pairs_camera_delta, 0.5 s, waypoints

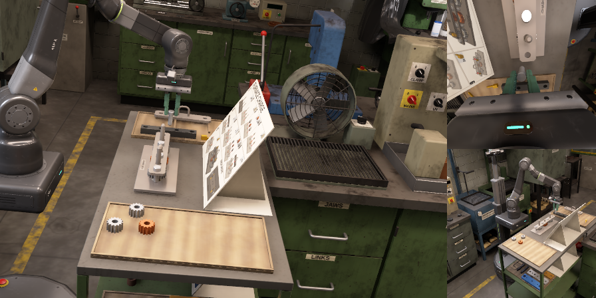R -169 -122 1670, -13 90 41, -99 -10 -9, 21. Base. Camera 737, 13 -90 -41

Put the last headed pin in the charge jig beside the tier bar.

position x=-19 y=+18 z=-24 rotation rx=-0.3 ry=-0.1 rz=+0.1 grip=-9 | base forward=+0 left=+0 turn_left=+0.0
